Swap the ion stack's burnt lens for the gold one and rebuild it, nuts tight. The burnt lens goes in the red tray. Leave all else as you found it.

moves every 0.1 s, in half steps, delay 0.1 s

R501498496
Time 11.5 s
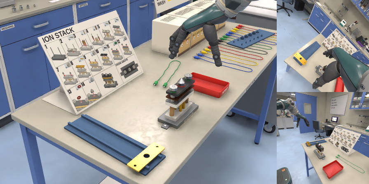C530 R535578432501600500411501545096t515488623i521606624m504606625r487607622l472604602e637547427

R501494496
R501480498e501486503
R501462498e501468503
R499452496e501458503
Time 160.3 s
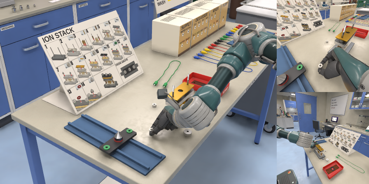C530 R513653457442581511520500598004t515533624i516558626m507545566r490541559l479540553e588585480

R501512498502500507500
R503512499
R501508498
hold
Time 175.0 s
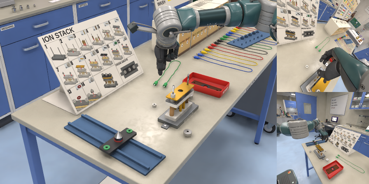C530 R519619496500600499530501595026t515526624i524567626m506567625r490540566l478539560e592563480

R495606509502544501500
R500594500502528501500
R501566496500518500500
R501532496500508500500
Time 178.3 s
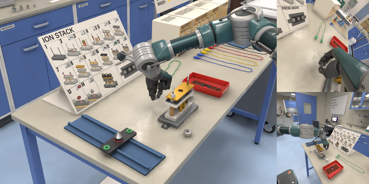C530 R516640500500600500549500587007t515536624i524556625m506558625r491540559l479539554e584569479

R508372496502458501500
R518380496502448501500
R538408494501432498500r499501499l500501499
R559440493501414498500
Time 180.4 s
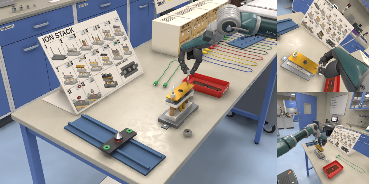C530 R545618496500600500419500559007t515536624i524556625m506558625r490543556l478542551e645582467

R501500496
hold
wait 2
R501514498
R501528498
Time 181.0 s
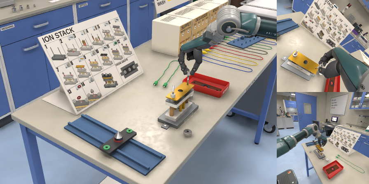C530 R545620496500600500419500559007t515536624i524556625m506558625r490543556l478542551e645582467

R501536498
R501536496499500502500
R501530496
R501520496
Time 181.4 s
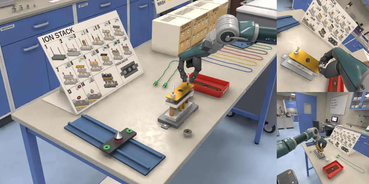C530 R545627496500600500419500559007t515536624i524556625m506558625r490543556l478542551e646582467

R501510496
hold
hold
Rt502510497i499494498m500496498
Rt501503499i500498499m500498499
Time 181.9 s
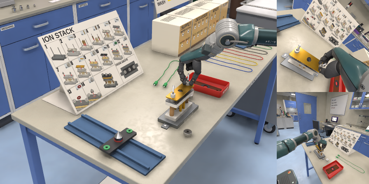C530 R545629496499600500419500559007t515536624i524556625m506558625r490543556l478542551e647582466

Rt500499500i500501500m500501500
Rt500499500m500501500
Rt500498500i499502500m500502500
Rt500498500i500502500m500502500
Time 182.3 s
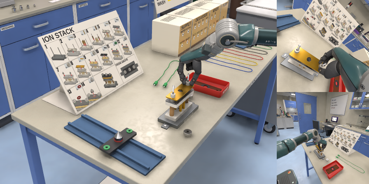C530 R545629496499600500419500559010t515534624i524558626m506560625r490543556l478542551e647582466

Rt500495500i500507500m500506500r500499501l500499501
Rt500489500i500513499m500511500r500497503l500500503
Rt500485500i500516499m500515500r500498506l500499504
Rt500483500i500517500m500517500l501497504
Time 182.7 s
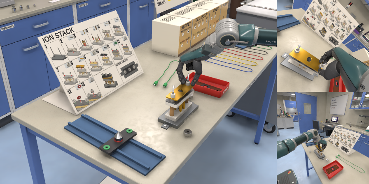C530 R545629496500600500419500559028t515526624i524569625m506569625r490541558l478541553e647582466

Rm500511500r500500503l501498504
Rm500505500r500500502l501499504
Ri500501500r500500502
Rr500500502
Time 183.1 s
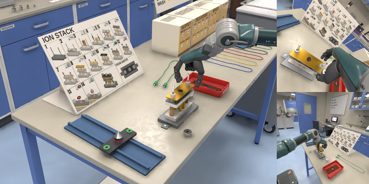C530 R545629496499600500419500559056t514512624i524582625m506582625r490540563l479539558e647582466

Rr500500502l500500501
Rr500500502
R501494498
R501474498
R501450498
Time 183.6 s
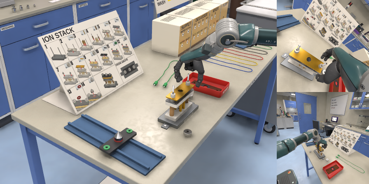C530 R545627496500600500419500559056t514511624i524582625m506582625r490540566l479539560e646582466

R499434496e490506503
R496432492
R485450482
R471474467501502498500
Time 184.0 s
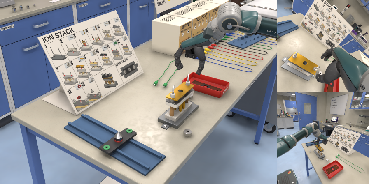C530 R544614495499600500419499559056t514511624i524582625m506582625r490540566l479539560e644581468

R446488448501504498500
R426498431500506500500
R414506418
R409514412500504500500
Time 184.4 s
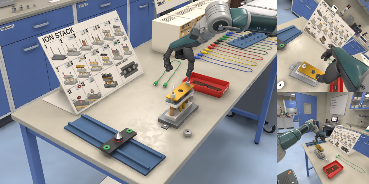C530 R529613482500600500421500562056t514511624i524582625m506582625r490540566l479539560e631574475

R409524414500504500500
R411534415e387456521
R414542418e384466513
R418546419499502502500e380474504
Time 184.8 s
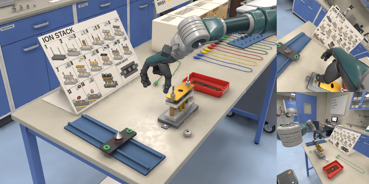C530 R509620465500600501422500563056t514511624i524582625m506582625r490540566l479539560e606565480

R421552421e380490497
R425546428e386498489
R440536442
R459526459500500500500
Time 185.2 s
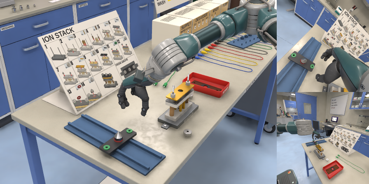C530 R494631450500600500423500563056t514511624i524582625m506582625r490540566l479539560e582563478

R482510479
R496502492
hold
hold
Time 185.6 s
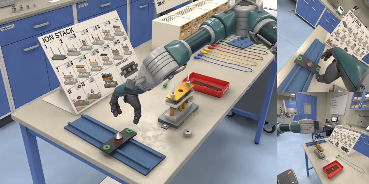C530 R491632448500600500423500564056t514511624i524582625m506582625r490540566l479539560e578564477

R487514487
R474530478
R469546475
R474554478
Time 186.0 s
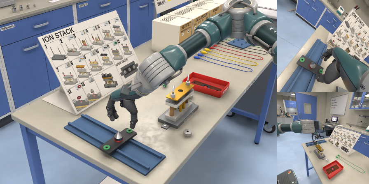C530 R487638445500600500423500564056t514511624i524582625m506582625r490540566l479539560e571566476

R486556485
R496552494
R501542498
R501528498
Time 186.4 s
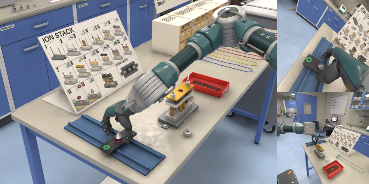C530 R485649443500600500423500564056t514511624i524582625m506582625r490540566l479539560e567572474

R501514496
hold
hold
hold
Rt501505500i500495500m500495500
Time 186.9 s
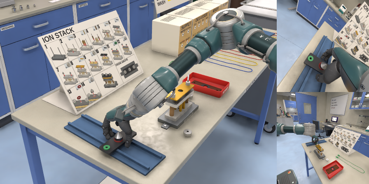C530 R485651443500600500423500563056t514511624i524582625m506582625r490540566l479539560e567573474

hold
Rt500505500i500495500m500495500
Rt500504500i500495500m500495500
Rt500504500i500495500m500495500
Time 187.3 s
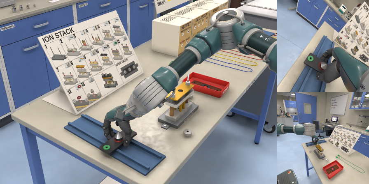C530 R485651443500600500423500563044t515517624i524576625m506576625r490540566l479539560e567573474

Rt500504500i500495500m500495500
Rt500503500i500498500m500499500
Rt501512498i499495499m500496499r500500498l500500498
Rt502521496i499491498m500492497r500500497l501500497
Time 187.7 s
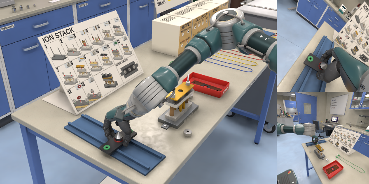C530 R485651443500600500423500563041t515518624i524574626m506574625r490540566l479539559e567573474

Rt502523495i499490498m500490497r500500497
R501498498t502524495i499487498m500488497r500500497l501501497
R501492498r500500497
R501482498r500500497l500500498
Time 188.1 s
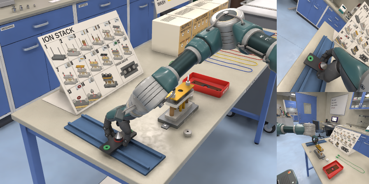C530 R485651443500600500423500564039t515519624i524573626m507573625r490540561l479540555e567572474

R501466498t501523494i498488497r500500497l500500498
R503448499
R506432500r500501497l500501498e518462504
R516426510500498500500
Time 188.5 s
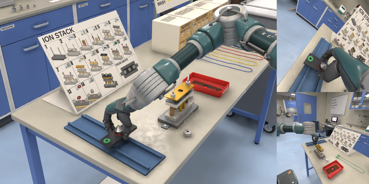C530 R485641444500600500423500564039t515519624i523573626m507573625r490540558l479540553e569567475

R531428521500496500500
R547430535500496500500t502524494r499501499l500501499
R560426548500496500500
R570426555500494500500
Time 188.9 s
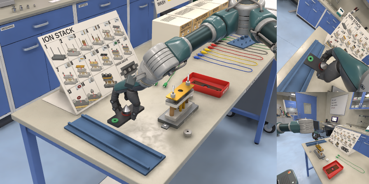C530 R494626451500600500421500561039t515519624i523573626m507573625r490541557l478541551e585562479

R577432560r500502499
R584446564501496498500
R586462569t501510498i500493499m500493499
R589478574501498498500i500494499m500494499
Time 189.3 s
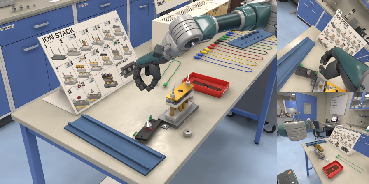C530 R511614465500600500419500559002t517543619i522560623m506561622r490543556l478542551e610565480

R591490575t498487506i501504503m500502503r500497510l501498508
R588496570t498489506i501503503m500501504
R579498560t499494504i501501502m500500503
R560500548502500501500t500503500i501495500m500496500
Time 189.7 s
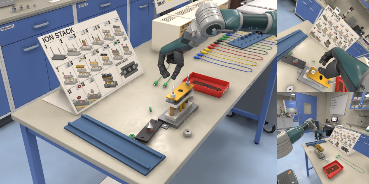C530 R530613481500600499419500559011t515534625i523561626m506560626r490540565l479539559e632574474

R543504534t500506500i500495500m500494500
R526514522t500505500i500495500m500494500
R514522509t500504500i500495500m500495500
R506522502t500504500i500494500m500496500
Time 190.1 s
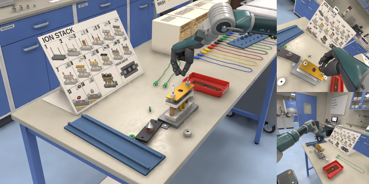C530 R537615486500600500419500558000t515541625i524555626m506553626r490540566l479539559e639578471

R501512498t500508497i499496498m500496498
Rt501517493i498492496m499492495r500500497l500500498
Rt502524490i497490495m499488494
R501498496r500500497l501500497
